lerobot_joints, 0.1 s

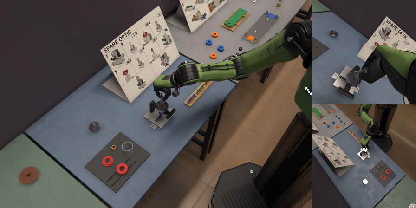R joints 7 31 113 -99 58, 469 -380 161, 0 0 -100, 56 -83 0, 1, tips 15 35 124, 16 59 125, 6 45 63, -10 43 56. Torso joints 845. Base. Camera 770 362 1157, -21 -57 -79, -94 35 0
{"j1.pos": 7.0, "j2.pos": 30.9, "j3.pos": 112.7, "j4.pos": -99.0, "j5.pos": 57.9, "grip.pos": 2, "thumb_x.pos": 15.2, "thumb_y.pos": 35.4, "thumb_z.pos": 123.9, "index_x.pos": 15.7, "index_y.pos": 58.8, "index_z.pos": 125.1, "middle_x.pos": 6.4, "middle_y.pos": 45.0, "middle_z.pos": 63.3, "ring_x.pos": -10.0, "ring_y.pos": 43.2, "ring_z.pos": 56.1, "t1.pos": 845.4, "forward.pos": 0.0, "left.pos": 0.0, "turn_left.pos": 0.0}

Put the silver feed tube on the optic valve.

{"j1.pos": 6.4, "j2.pos": 31.2, "j3.pos": 113.0, "j4.pos": -98.2, "j5.pos": 58.5, "grip.pos": 0, "thumb_x.pos": 16.3, "thumb_y.pos": 49.4, "thumb_z.pos": 119.3, "index_x.pos": 18.0, "index_y.pos": 45.1, "index_z.pos": 120.2, "middle_x.pos": 6.4, "middle_y.pos": 45.0, "middle_z.pos": 64.0, "ring_x.pos": -10.0, "ring_y.pos": 43.0, "ring_z.pos": 56.7, "t1.pos": 845.4, "forward.pos": 0.0, "left.pos": 0.0, "turn_left.pos": 0.0}
